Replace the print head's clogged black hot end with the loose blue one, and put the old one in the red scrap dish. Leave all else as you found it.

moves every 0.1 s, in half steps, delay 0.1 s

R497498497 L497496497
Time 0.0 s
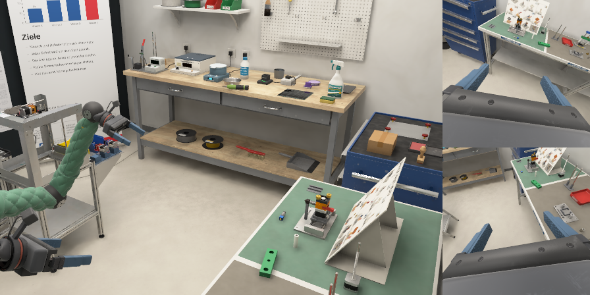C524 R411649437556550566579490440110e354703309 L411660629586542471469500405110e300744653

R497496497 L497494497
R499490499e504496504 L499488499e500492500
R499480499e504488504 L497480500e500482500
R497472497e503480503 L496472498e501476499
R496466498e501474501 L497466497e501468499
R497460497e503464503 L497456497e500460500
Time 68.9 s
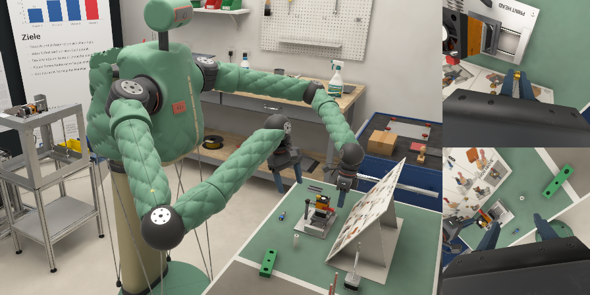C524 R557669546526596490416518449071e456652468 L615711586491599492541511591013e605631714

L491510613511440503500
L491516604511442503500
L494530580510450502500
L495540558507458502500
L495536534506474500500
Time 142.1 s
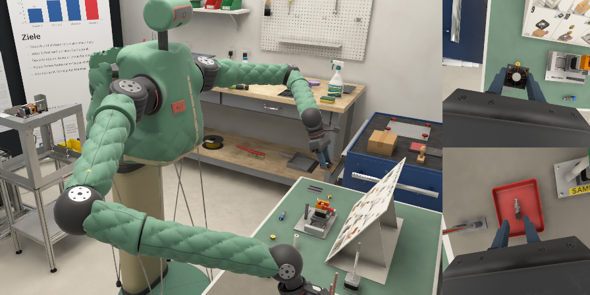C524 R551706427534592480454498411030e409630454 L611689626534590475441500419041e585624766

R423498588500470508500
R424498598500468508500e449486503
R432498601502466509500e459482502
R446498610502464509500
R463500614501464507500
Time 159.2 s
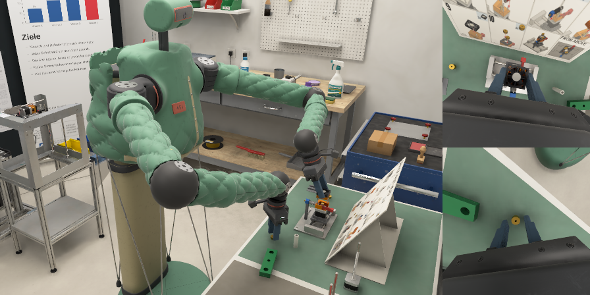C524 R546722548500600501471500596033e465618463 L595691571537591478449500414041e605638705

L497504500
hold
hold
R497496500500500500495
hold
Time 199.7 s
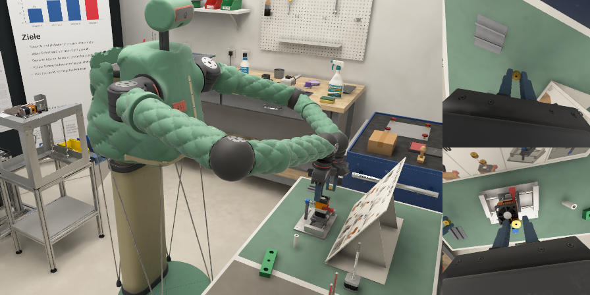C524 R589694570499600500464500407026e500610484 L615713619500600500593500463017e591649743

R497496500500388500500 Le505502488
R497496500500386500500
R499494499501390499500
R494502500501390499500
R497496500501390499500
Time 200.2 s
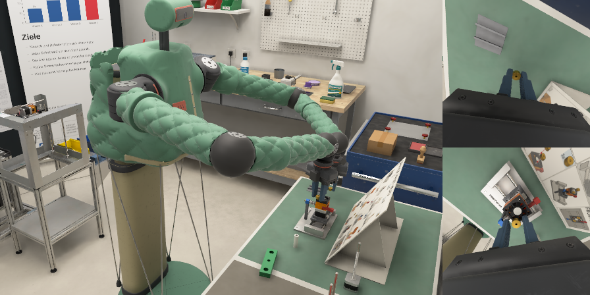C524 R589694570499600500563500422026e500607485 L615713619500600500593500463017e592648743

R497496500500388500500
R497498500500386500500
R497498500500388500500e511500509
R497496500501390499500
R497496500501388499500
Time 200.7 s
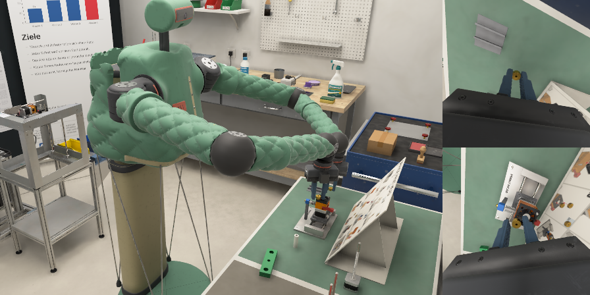C524 R589694570500600500599500515026e501607485 L615713619500600500593500463017e592649743

R496496498500388500500
R496498498500390500500e512500511
R497498500500390500500
R497496500500388500500
R497498500500390500500
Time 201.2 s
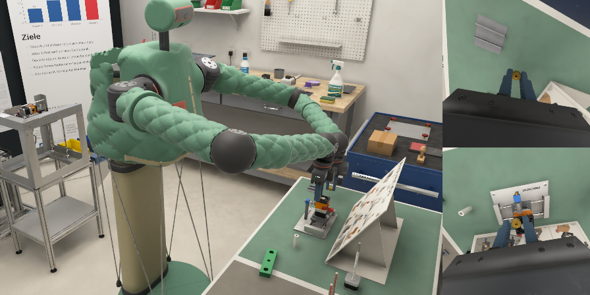C524 R589694570500600500537500593026e501605485 L615713619500600500593500463017e592648743

R499496499500388500495
R497498500500388500500e509502508
R497496500501396499500
R497496500501434499495
R497498500500476500500
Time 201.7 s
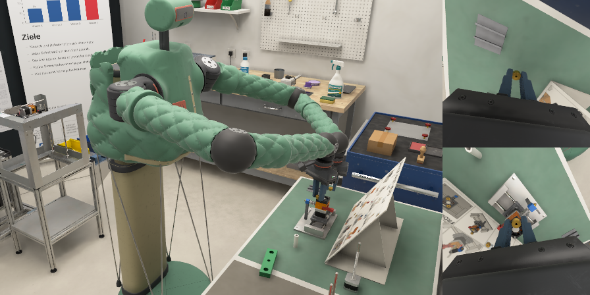C524 R589694570500600500444500583017e501605485 L615713619500600500593500463017e592648743

R497498500500496500495
hold
R497498500500502500495
R497498500500502500504
hold
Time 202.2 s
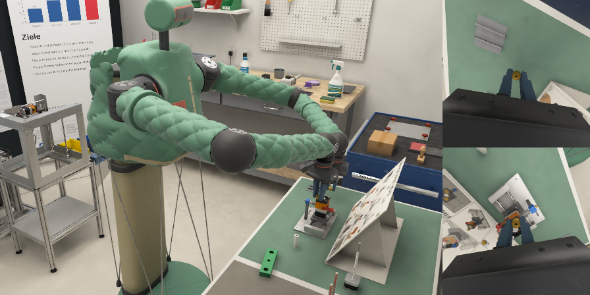C524 R589694570500600500441500580016e501605485 L615713619500600500593500463017e592648743

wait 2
R497498500500544500490
R497498500500590500500
R497498500500608500500e508508506
R497498500500612500500
R497498500500612500500
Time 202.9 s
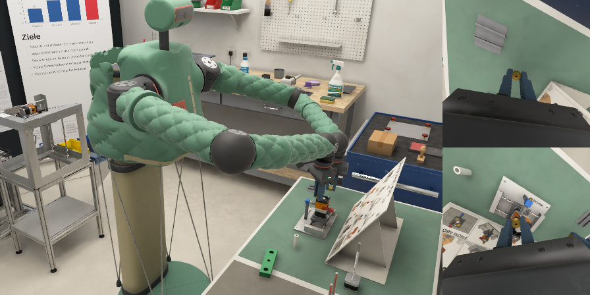C524 R589694570500600500490500599016e501605485 L615713619500600500593500463017e592648743

R497498500500610500500
R496498498500612500500e509508508
R496498498500612500500
R497498500500612500500
R497498500499614501500
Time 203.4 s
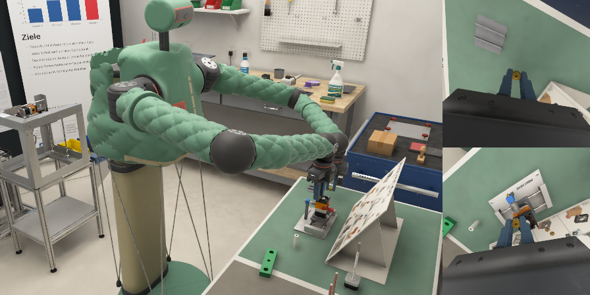C524 R589694570500600500580500560016e500606485 L615713619500600500593500463017e592649743

R497498500500614500500
R497498500500610500500e507510505
R497498500500610500500 Le502504487
R497498500500612500500
R497498500500612500500
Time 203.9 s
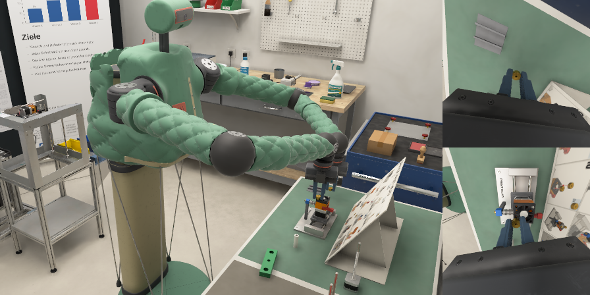C524 R589694570500600500592500460016e500606485 L615713619500600500593500463017e592649743

R496498498500612500500
R496498498500612500500
R496498498500610500500
R496498498500612500500
R496498498500614500500
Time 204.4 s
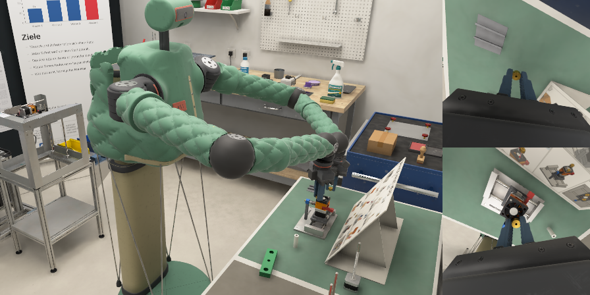C524 R589694570500600500513500401016e500609484 L615713619500600500593500463017e591648743

R497498500500614500500e505514506
R497498500500612500500 Le503506489
R499498499500614500500e511510509
R496498498500614500500
R496498498499612501500
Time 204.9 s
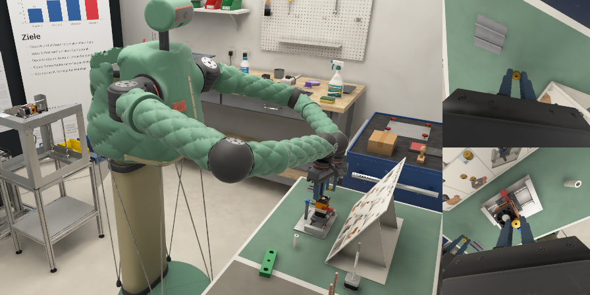C524 R589694570500600500420500440017e500611484 L615714619500600500593500463017e592649743

R496498498500612500500
R496498498500612500500
R496498498500606500500e507514507
R496498501500568500500
hold
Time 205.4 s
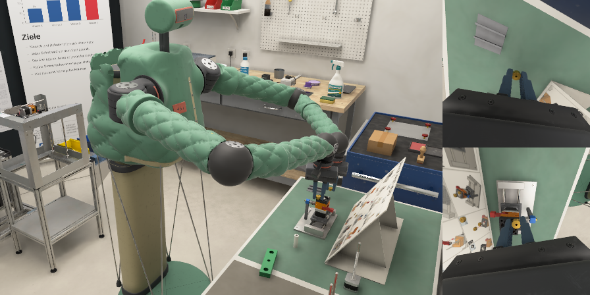C524 R589694570500600500407500536017e499613484 L615713619500600500593500463017e592649743

hold
R497498500
R497498500501500501514
hold
hold
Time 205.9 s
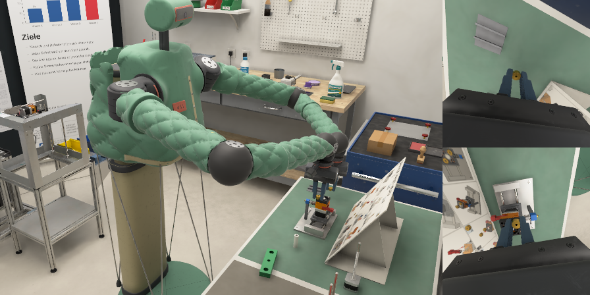C524 R589694570500600500411500545020e499613484 L615713619500600500593500463017e591648743

hold
R497492500
R496472498
R493452495499498499504 L497492497
R482450489499484496500 L495472488500502500500
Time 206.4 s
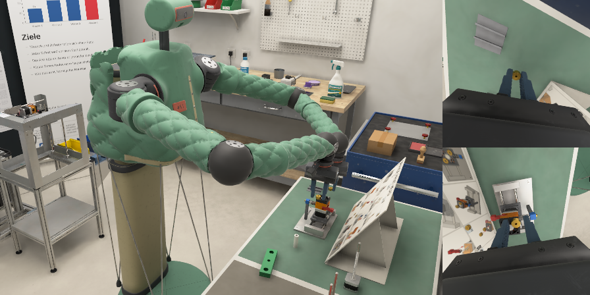C524 R589692570500600500411499545030e499612484 L615713619500600500593500463017e592648743

R467462481496464493511 L494446476501504499500
R448474463491440490500 L492418461501508499500
R433482452488422487509e440474457 L492404449500510500500e517494468
R422484446482410486500e428470452 L491406430500510500500e532482425
R418482444478406487510e423468453 L488424412503510500500
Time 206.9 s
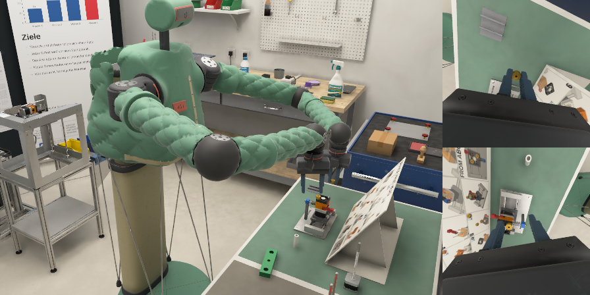C524 R579684563508600496400509505052e488605475 L615698612500600499591500458017e595645737

R418484444475406490500e416472454 L489448397501510499500
R420482443472406490509e413468457 L488468387500510500500e525510381
R418484444468406494500e410468460 L486484386500508500500e519508378
R421476445465408494507e406462464 L483482391499508499500
R426486453466420495500e415476471 L463496423499508499500
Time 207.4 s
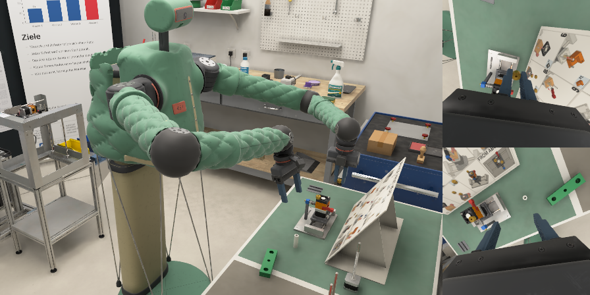C524 R558679548526596487435508425071e464594462 L612685584500600501587501451017e603643710

R437484460469432498500e426478478 L447498453499508499500
R456488475477454499500e451486487 L444502483499506499500
R471492486484470501500 L446506497
R489496494492486500500 L466504504499502501500
R497498500497496500503
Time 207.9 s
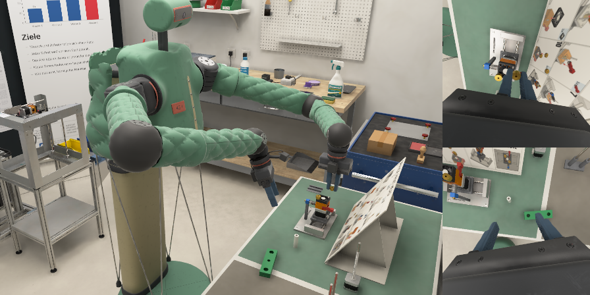C524 R543677538537591482483487402078e445588457 L600686572501600500584499446017e603645698

hold
hold
hold
hold
hold
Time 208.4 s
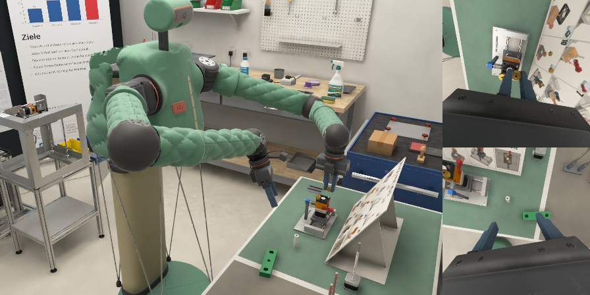C524 R543677537538591482485486402081e444589457 L599686572500600500583500445017e603646698

R500496503
hold
hold
hold
hold
hold
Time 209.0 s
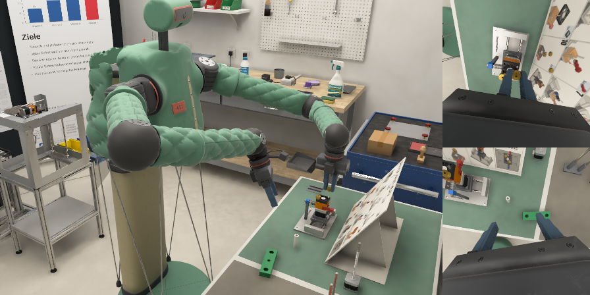C524 R543677537538591482485486402081e444588457 L599686572500600500584500445017e603646698

R500498506 L500498506
hold
hold
hold
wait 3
L500506503500486500500
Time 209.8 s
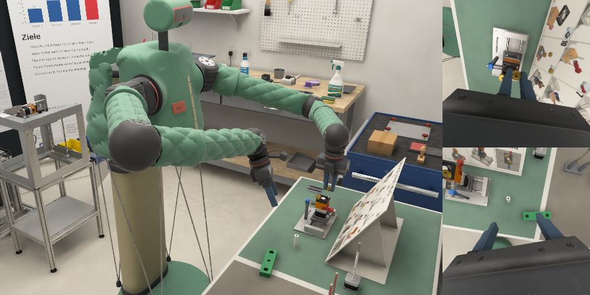C524 R543677538538591482485486402081e445589457 L599686573500600500584500445017e603646698

L503516503500470500500
L503518503500468500500
L503516503500472500500
L501512504500484500500
L500510503
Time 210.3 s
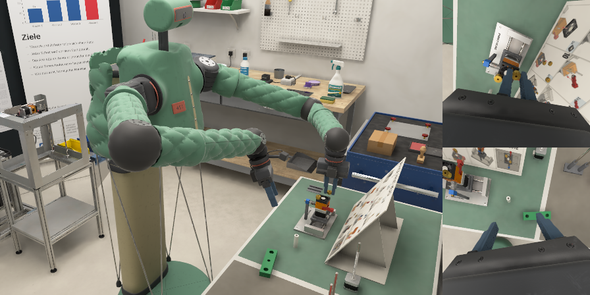C524 R543677538538591482485486402081e445589457 L599691573500600500594500465017e602649699

L499506501
L497502500
L497500500
L499500501
L499502501
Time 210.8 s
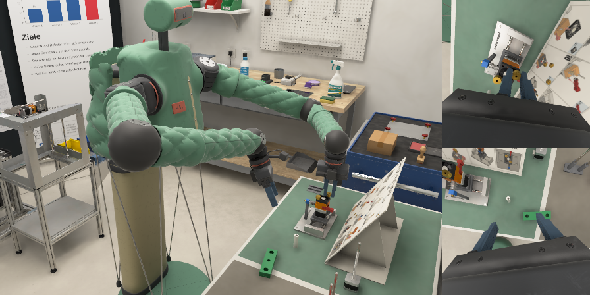C524 R543677538538591482485486402081e445589457 L599693573500600500594500466017e602650698

L500502503
hold
hold
L497500503500544500500
L497500503500590500500
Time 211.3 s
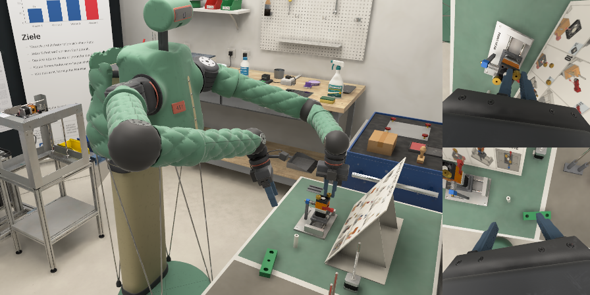C524 R543677538538591482485486402081e445589457 L599693573500600500593500463017e602650699

L497500503500610500500
L497500503500614500500
L497500503500614500500
L498500504500612500500e508474491
L498500504500612500500
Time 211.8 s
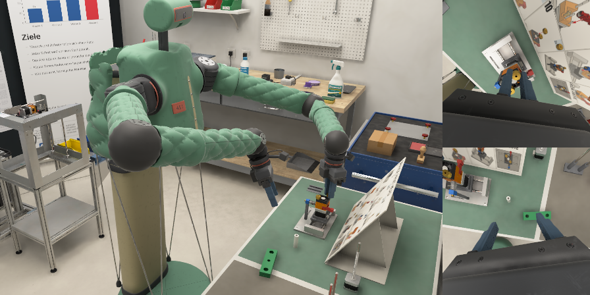C524 R543677538538591482485486402081e445589457 L599693573500600500518500402017e604644699

L498500504501612499500
L498500504501614499500
L499500501500614500500
L500500503501612501500
L498500504500614500500
